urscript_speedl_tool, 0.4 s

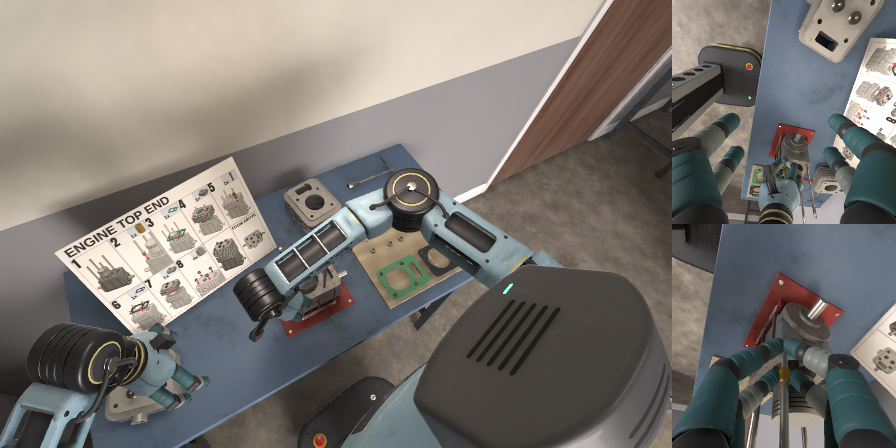R -56 772 280, 18 94 29, -86 1 52, 0, tips 19 -6 130, 19 6 130, -19 12 131, -19 -11 131. L -230 640 116, 15 98 14, -69 0 73, 82, tips 19 49 131, 19 -49 131, -19 -49 131, -19 49 131. Base. Camera 923, 5 84 54, 100 -6 0

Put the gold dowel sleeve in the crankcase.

speedl(in_tool([0.015, -0.001, 0.038, 0.00, 0.00, 0.01]), a=5) # right
rq_move(255) # right
set_thumb([0.000, 0.000, 0.000]) # right
set_index([0.000, 0.000, 0.000]) # right
set_middle([0.000, 0.000, 0.000]) # right
set_ring([0.000, 0.000, 0.000]) # right
speedl(in_tool([0.000, 0.000, 0.000, 0.00, 0.00, 0.00]), a=5) # left
rq_move(67) # left
set_thumb([0.000, 0.000, 0.000]) # left
set_index([0.000, 0.000, 0.000]) # left
set_middle([0.000, 0.000, 0.000]) # left
set_ring([0.000, 0.000, 0.000]) # left
set_base([0.000, 0.000, 0.000])
